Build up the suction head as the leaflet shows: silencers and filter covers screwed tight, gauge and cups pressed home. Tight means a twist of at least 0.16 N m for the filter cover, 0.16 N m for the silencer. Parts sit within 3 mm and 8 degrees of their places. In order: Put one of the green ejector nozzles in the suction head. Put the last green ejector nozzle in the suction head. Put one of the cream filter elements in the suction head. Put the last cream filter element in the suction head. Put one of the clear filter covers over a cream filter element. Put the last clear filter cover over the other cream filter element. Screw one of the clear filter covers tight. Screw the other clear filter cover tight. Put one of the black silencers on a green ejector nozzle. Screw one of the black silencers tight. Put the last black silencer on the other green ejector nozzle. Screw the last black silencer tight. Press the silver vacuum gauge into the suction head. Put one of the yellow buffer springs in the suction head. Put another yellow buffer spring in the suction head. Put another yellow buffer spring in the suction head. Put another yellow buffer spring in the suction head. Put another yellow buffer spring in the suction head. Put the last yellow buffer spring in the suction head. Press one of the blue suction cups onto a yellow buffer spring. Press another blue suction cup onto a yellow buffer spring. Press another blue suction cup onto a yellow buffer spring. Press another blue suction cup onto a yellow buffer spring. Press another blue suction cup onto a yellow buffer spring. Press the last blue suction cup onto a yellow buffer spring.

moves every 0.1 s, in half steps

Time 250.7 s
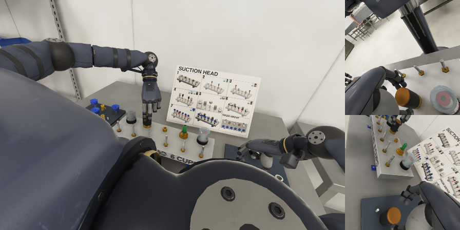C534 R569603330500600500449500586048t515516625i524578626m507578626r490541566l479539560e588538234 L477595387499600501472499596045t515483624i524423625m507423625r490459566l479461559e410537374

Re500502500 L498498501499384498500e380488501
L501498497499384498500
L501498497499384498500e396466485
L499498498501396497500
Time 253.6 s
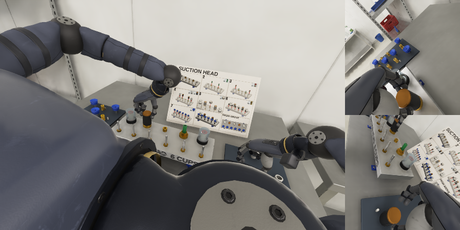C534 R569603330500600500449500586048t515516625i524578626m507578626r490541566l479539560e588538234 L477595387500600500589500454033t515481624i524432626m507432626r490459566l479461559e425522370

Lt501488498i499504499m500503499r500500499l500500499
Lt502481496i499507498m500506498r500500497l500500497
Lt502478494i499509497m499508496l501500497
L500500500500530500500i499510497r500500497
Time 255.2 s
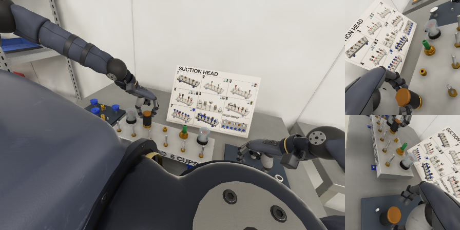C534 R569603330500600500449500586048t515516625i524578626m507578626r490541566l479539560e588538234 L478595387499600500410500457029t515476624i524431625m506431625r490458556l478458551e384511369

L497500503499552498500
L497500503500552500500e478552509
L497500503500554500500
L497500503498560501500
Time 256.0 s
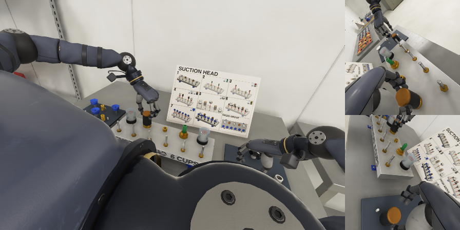C534 R569603330500600500449500586048t515516625i524578626m507578626r490541566l479539560e588538234 L477595387500600501416499554029t514476624i525431626m506431625r490457556l478458551e385533373

L499500503498614501500e601528513
L499500503498616501500
L499500503498616501500e617508498
L499500503499616503500
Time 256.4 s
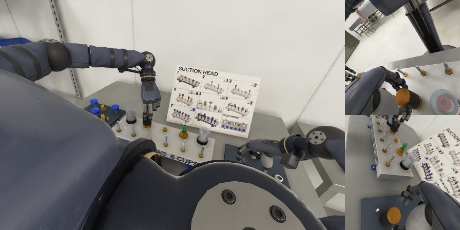C534 R569603330500600500449500586048t515516625i524578626m507578626r490541566l479539560e588538234 L477595387501600500486500599029t514476624i525432625m506431625r490457556l478458551e407538375

L501500502501618502500e612494483
L500500500501614502500t502484496i498511497m500510496
L500498500501576502500t501493499i499504499m500504499
L501498502499530503500t499500500i500499500m500499500
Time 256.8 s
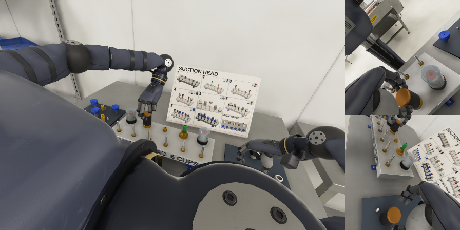C534 R569603330500600500449500586048t515516625i524578626m507578626r490541566l479539560e588539234 L478595387501600500550500587031t515477624i524431625m505431625r490457556l478458551e425537371

Lt499501500i500498500m500498500
L498500501501502502500t499503500i500497500m500497500
Lt500504500i500496500m500496500
Lt500506500i500494500m500494500r500502503l500502503
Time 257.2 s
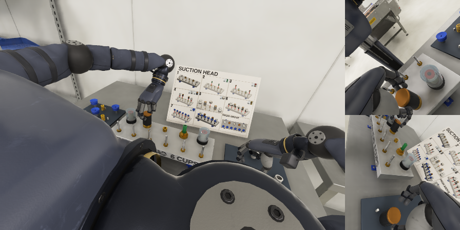C534 R569603330500600500449500586048t515516625i524578626m507578626r490541566l479539560e588538234 L477595387500600500551500586037t514479624i525428626m505427625r490457556l478458551e426537371

Lt501504500m501496500r500503504l500501503
Li499498500r500502506l501502506
Lr500500504l501500504
Lr500500503l500500503
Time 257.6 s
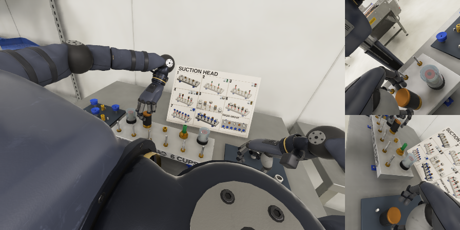C534 R569603330500600500449500586048t515516625i524578626m507578626r490541566l479539560e588538234 L477595387500600500551500586045t515483624i524424626m506423625r490459563l478460557e426537371

Lr500500502l500500502
Lr500500502
Lr500500502
Lr500500502l500500501
hold
Ll501501501
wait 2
L502500499
hold
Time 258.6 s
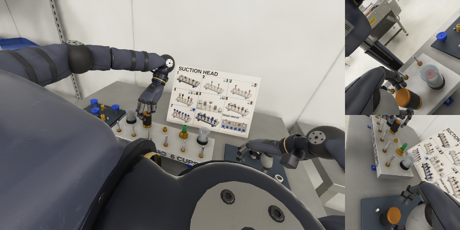C534 R569603330500600500449500586048t515516625i524578626m507578626r490541566l479539560e588538234 L478595387500600500551500586045t515483624i524424626m506423625r490460566l479461559e426537371

hold
hold
L500500500500452500500e469500508
L500502500500404500500
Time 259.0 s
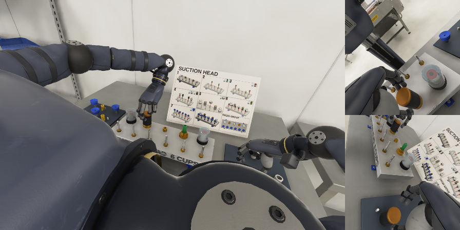C534 R569603330500600500449500586048t515516625i524578626m507578626r490541566l479539560e588538234 L478595387500600501539500592045t515483624i524424626m506423625r490460566l479461559e424537372

L496500501499384498500e402504521
L496500499499382498500
L497496499499382498500e379494510
L499498498499384498500
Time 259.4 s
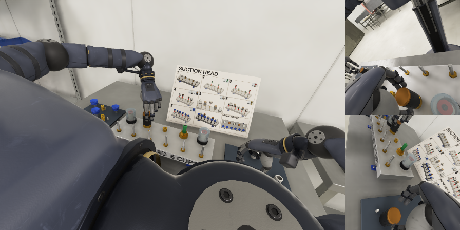C534 R569603331500600500449500586048t515516625i524578626m507578626r490541566l479539560e588538234 L478595387499600501456499590045t515483624i524424626m506423625r490460566l479461559e402537375

L499498498499384498500e390480491
L498498501499386498500
L498498501501400497500
L499498498501418497500e455446485
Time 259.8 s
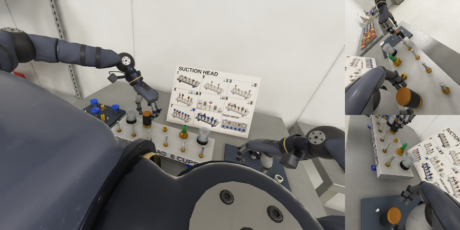C534 R569603330500600500449500586048t515516625i524578626m507578626r490541566l479539560e588539234 L477595387499600500404499529045t515483624i524424626m506423625r490460566l479461559e383531373

L501498497499426498500e485422486
L499498498499436498500
L499498498499444498500
L499500498500450500500e517440488
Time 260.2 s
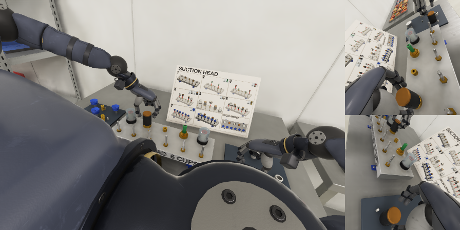C534 R569603330500600500449500586048t515516625i524578626m507578626r490541566l479539560e588538234 L477595387500600500401500486045t515483624i524424626m506423625r490460566l479461559e382515370

L499500498500452500500e517464493
L500500500500448500500
L500500500500438500500
L503498501500432500500
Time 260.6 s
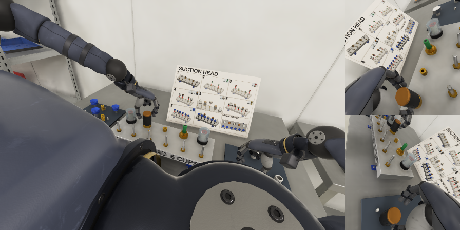C534 R569603330500600500449500586048t515516625i524578626m507578626r490541566l479539560e588539234 L477595387499600500417499444045t515483624i524424626m506423625r490460566l479461559e385511369

L503498501502426499500
L503500501500410500500e558504511
L502502499500394500500
L502500499501386502500e601504507
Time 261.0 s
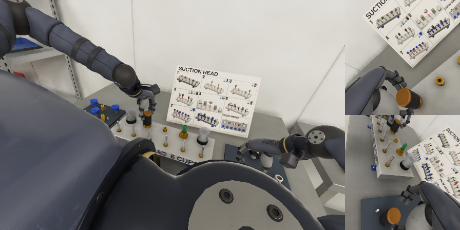C534 R569603330500600500449500586048t515516625i524578626m507578626r490541566l479539560e588538234 L478595387500600499459500409045t515483624i524424626m506423625r490460566l479461559e396512371

L499500498501384502500
L500502500501384502500e600516497
L500502500498382501500
L499500498498382501500e579528491
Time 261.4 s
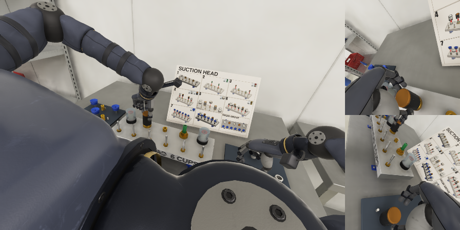C534 R569603330500600500449500586048t515516625i524578626m507578626r490541566l479539560e588538234 L478595387501600500552500415045t515483624i524424626m506423625r490460566l479461559e417516371

L499502498499390503500t500496500i500504500m500504500
L499500498499428503500t500495500i500506500m500505500
L499500498498472501500t500495500m500505500
Lt500496500i500506500m500505500
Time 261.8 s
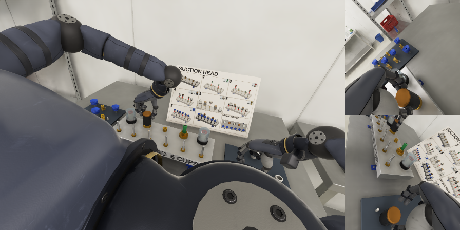C534 R569603330500600500449500586048t515516625i524578626m507578626r490541566l479539560e588538234 L478595387500600500589500454036t515479624i524429626m506428625r490460566l479461559e426521370

Lt500496500i500506500m500505500
Lt500501500i500501500m500505500
L500500500500506500500t500497499i500503499m500501499
L500500500500544500500t501489498i499506498m500504498r500500498l500500499
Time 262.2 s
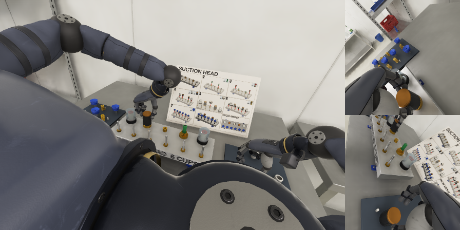C534 R569603330500600500449500586048t515516625i524578626m507578626r490541566l479539560e588538234 L477595387500600500588500453033t515479624i524431626m506431626r490460566l479461559e425521370

L500500500500588500500t501481496i499510498m500507497r500500497l500500497e453466505
L500500500500610500500t501479495i498511497m500510497
L500500500500614500500r500500497l501499497e420470507
L498500501500614500500i498511497r500500497
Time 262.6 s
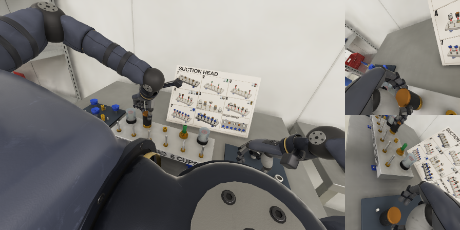C534 R569603330500600500449500586048t515516625i524578626m507578626r490541566l479539560e588538234 L478595387500600500532500405030t516477624i524432625m506432625r490460563l479461556e413514371

R500500500 L500500500499616498500l501499498e399484501
L499500498499616498500r500500497l500500498
L497500499500612500500e399498493
L497500499500598500500r500499497l500500498
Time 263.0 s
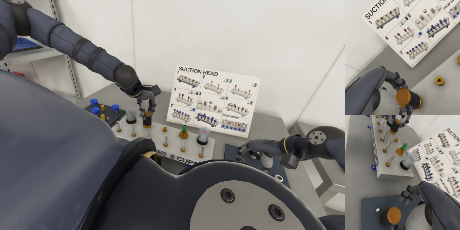C534 R569603330500600500449500586048t515516625i524578626m507578626r490541566l479539560e587538234 L478595387499600500449500414030t516477624i524432625m506432625r490460559l479460554e392513371

R500500500 L497500499499582498500e452488488
L497500499497574499500
L497500499498564501500r500499498l500499499e492476490
L498500501499554498500
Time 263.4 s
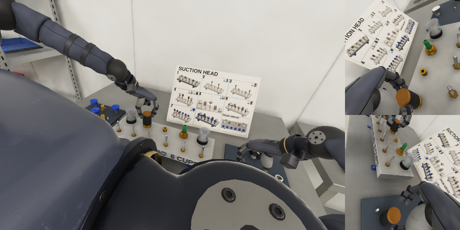C534 R569603330500600500449500586048t515516625i524578626m507578626r490541566l479539560e588538234 L478595387499600500411499455030t516476624i524432625m506431625r490459557l479460552e386509368

L498500501499550498500e477534506
L498500501498548501500t500481495i499512497r499498499l500499499
L498500501498550501500
L498500501500558500500
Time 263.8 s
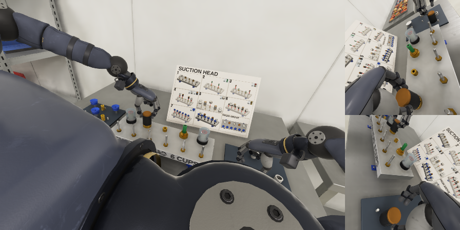C534 R569603330500600500449500586048t515516625i524578626m507578626r490541566l479539560e587539234 L478595387500600500400500491030t515476624i525432625m506431625r490457556l478458551e381519370

L498500501500568500500
L498500501500574500500
L498500501500588500500e545552515
L498500501500604500500
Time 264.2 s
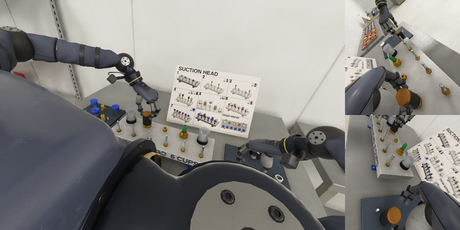C534 R569603330500600500449500586048t515516625i524578626m507578626r490541566l479539560e587538234 L478595387500600500407500537030t515476624i525432625m506431625r490457556l478458551e385533373

L498500501500614500500e599530514
L498500501501616502500
L498500501501616502500e620504501
L497500499501618502500
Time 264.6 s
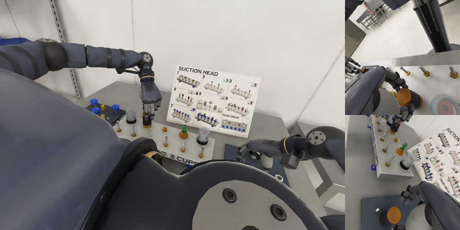C534 R569603330500600500449500586048t515516625i524578626m507578626r490541566l479539560e588538234 L478595387501600500475500597029t521476624i524432626m506432625r490457556l478458551e408537375

L496500501501618502500t492481495e608494484
L501502502501614502500
L506500500501578502500t486484495i498509498m500511496
L510500499500534500500
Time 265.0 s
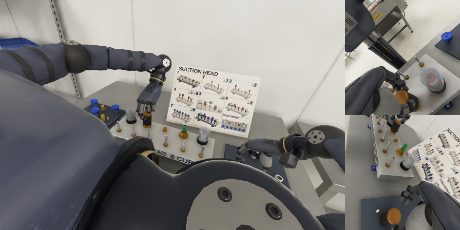C534 R569603331500600500448500586048t515516625i524578626m507578626r490541566l479539560e588538234 L476595387499600499547501588021t525471623i524437625m506431625r490457556l478458551e425537371

Lt483488496i499505499m500512496
hold
R504502499 L513500494502502499500t487491497i500505498m500510496
R504514499 Lt494496499i500502499m500504498
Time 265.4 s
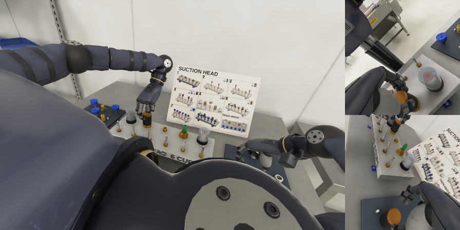C534 R568603331500600500448500586048t515516625i524578626m507578626r490541566l479539560e588538234 L476595387499600499550501586021t525470623i523437625m506431625r490457556l478458551e426537371

R506532498500502500500 Lt500501500i500499500m500499500
R506540498 Lt500502500i499498500m500498500
R504540499 L511498496t498503500i499497500m500497500
R503528501 Lt496504500i499497500m499497500
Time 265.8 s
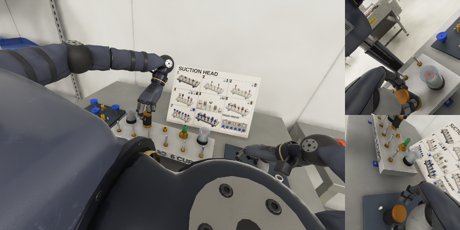C534 R569610330500600500449500586048t515516625i524578626m507578626r490541566l479539560e588538236 L477595387500600499551501586028t528473623i524432625m507428625r490457556l478458551e426537371

Lt493510501i500490500m499491500r500502504l500502503
L499500498t490512501i500489500m500494500l500501503
Rt500503500i500497500m500497500 Lt489511501i500490500r500502507l501502506
R498498501t500505500i500494500m500494500 Lt494504500i500498500r500500504l501500503
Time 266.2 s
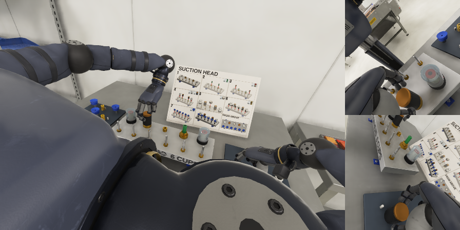C534 R569611330500600500449500586047t515516625i524578626m507578626r490541566l479539560e588538236 L478595387500600500551500586049t517485624i523420625m506421625r490459560l478460554e426537371

Rt500505500 Lt498500500r500500504l500500503
Rt500505500i500494500m500494500 Lt500498500l500500502
R500500500t500505500i500494500m500494500 Li500501500r500500502
Rt500505500i500494500m500494500 Lr500500502
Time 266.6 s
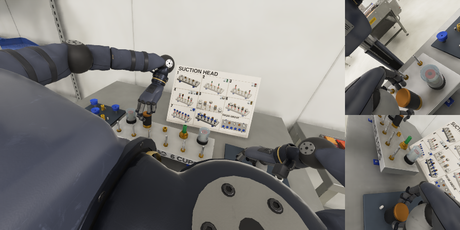C534 R569611331500600500449500586034t515522625i524571626m507570626r490541566l479539560e588538236 L477595387500600500551500586048t515485624i523421625m506421625r490459564l478460558e426537371

Rt500500499i500499500m500494500 L500500500l501500501
R500490500t501507499i499495499m500497499 Lr500501501
R499478498t502516496i499492498m499495497r500500498l500500498
R501462497t502519496i499491498m499494497r500500497l501500497 L502500499l500501501
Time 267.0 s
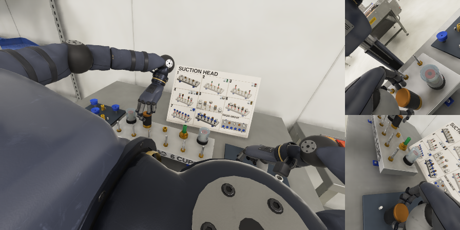C534 R569609331500600500449500586031t515522625i524569626m506568626r490541565l479539559e588538236 L477595387500600500551500586048t515485624i523421625m506421625r490460566l479460559e426537371

R501450497t501517496i499492498
R499456498r500500497l501501497
R498468501i499491498r500500497
R498480501l500500498
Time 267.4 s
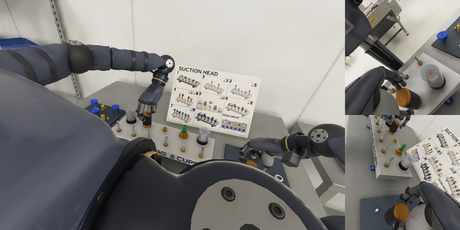C534 R569600330500600500449500586030t515523624i524569626m506568625r490540561l479540555e587538233 L478595387500600500551500586048t515485624i523421625m506421625r490460566l478461560e426537371

R500492500t501517496r500500497l500500498
Rl500500498
Ri498490497m500493497r500501497l500501498
Rt502518495l500501498
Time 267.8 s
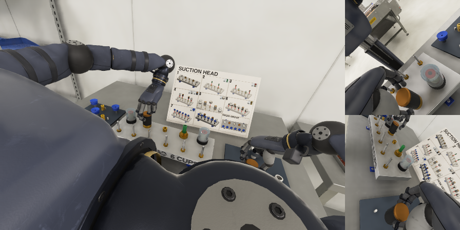C534 R569599330500600500449500586030t514523624i524569626m506568625r490541558l479540553e587538233 L478595387500600500551500586048t515485624i523421625m506421625r490460566l478461560e426537371

R493488504500494500500 L498498501
R487472511500484500500t502519495r499501499l500501499 L498494501
R470458524500456500500m500492497 L498482501
R453452536500424500500t502519495i499489497r499501499l500501499 L498466501t500498500i500502500m500503500e496476499
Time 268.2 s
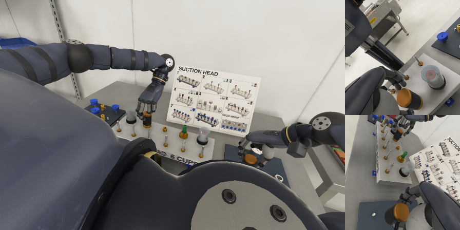C534 R566594333500600500436500577030t514523624i524569626m506568625r490542557l478541551e589537238 L478593387500600500551500586048t515485624i523421625m506421625r490460566l478461560e426536371

R441452546500404500500t502520495m500491497r500501499e517468623 L485454507500496500500t500489500i500511500m500511500e482468502
R438456549500398500500e506464641 L467448515500492500500t500492500i500509500m500509500
R435458553500398500500i498489497e492466650 L441464525500482500500t500495499i500502499m500502499l501500499
R433462553500398500500e476470653 L419486530500470500500t499500500i500502500m500502500l501500500e420478513
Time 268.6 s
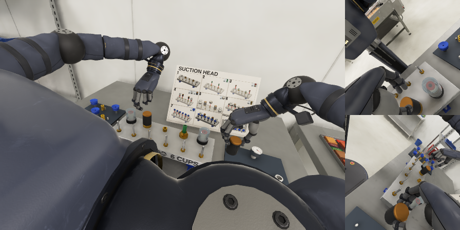C534 R554584343500600500401500513030t514523624i524569625m506568625r490542556l478542551e590530267 L471584390500600500545500589031t515476624i523430625m506430625r490460566l479461559e418530373

R432466556500400500500e460474654 L409506532500462500500t500497500i500504500m500504500e409482511
R432470556500400500500e443478649 L410516533498462501500i500504500e412500508
R434474555500400500500e429482643 L412524533498462501500i500501500m500501500e417512504
R432476556500398500500e415484635 L414528534500462500500t501490498i500504499m500504499r500500498l500500498e421514496
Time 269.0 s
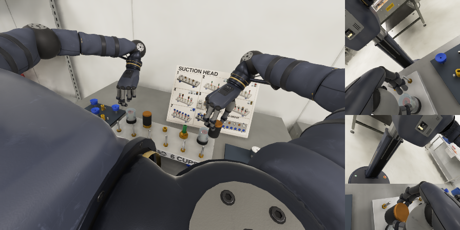C534 R539578355499600500419500441030t514523624i524569625m506568625r490542556l478542551e579525299 L452587397500600500518500598025t515474624i523433625m506434625r490460566l479461560e399529375

R428480557499398498500e402488624 L416530532500462500500t500499500i500501500m500501500r501500500l500499500e426516492
R426484558501400497500e387476612 L415534530500462500500t500494499i500503500m500504499r500500499l500500499e428518492
R432498556502402499500e382464591 L417540529500462500500t499504501i500499501m500498501r500500501l500500501e432520492
R441514551502408499500e389470572 L419544528500464500500e441522488
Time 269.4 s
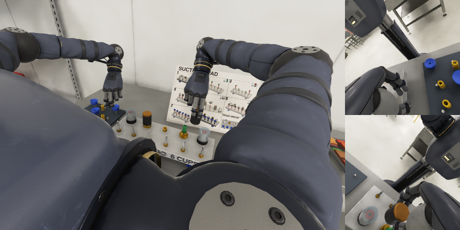C534 R526575366499600500473500404030t514523624i524569625m506568625r490542556l478542551e556520323 L436593403500600500493500600018t516469624i523435625m506436625r490460565l479461559e384533373

R461528534499438498500e424496546 L425548527500464500500e450524487
R482536516499474498500e465512522 L437554525500464500500m500499500
R499532504 L459550517500476500500
R504520499 L483542507503490501500
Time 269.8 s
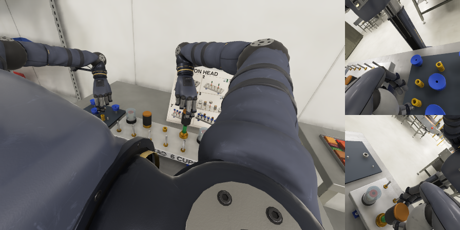C534 R518581373500600499510499400030t514523624i524569625m506568625r490542556l478542551e545521329 L419606409500600499466501594024t515473624i523434626m506434625r490460566l479461559e375538371

R502510499 L496524501
L498508501500500500500
L497500499
R498500501 L499500498500500500500
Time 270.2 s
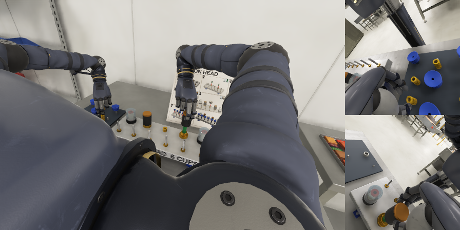C534 R518583373500600500510499400030t514523624i524569625m506568625r490542556l478542551e545522330 L419609410500600500465500594024t515473624i523434626m506434625r490460566l479461559e375540371

hold
hold
R501500497 L502498499
hold
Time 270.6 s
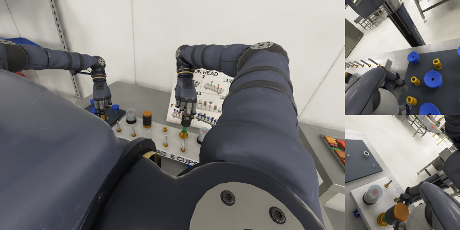C534 R518583373500600500509500400030t514523624i524569625m506568625r490542556l478542551e545522330 L419609410500600500464500593024t515473624i523434626m506434625r490460566l479461559e375540371

hold
R500498500
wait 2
R496502499501500497500
R494506500501500496500
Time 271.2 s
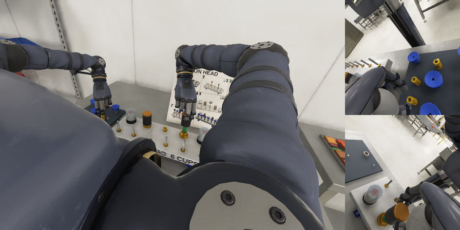C534 R518583373501600500510500400030t514523624i524569625m506568625r490542556l478542551e545522330 L419609409500600500465500594024t515473624i523434626m506434625r490460566l479461559e375540371

R496518499501500496500
R497532499
R500536500
R502530499t503521495i498488497m500492498r500501500
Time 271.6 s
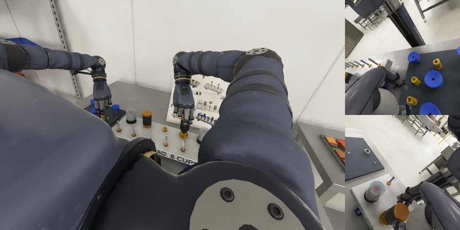C534 R517589373503600500509500400030t514523624i524569625m506568625r490542556l478542551e544525331 L419609410500600500465500594024t515473624i523434626m506434625r490460566l479461559e375540371

R502518499
R499510498 L500498500
hold
hold
R500500500
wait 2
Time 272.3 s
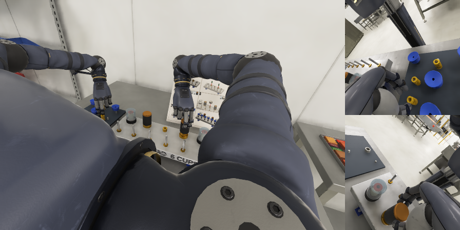C534 R517592373503600500509500400030t515523624i524569626m506568625r490543556l478542551e545527331 L419609410500600500465500594024t515473624i523434626m506434625r490460566l479461559e375540371

hold
hold
hold
R501500497
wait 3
R502498499499500503500
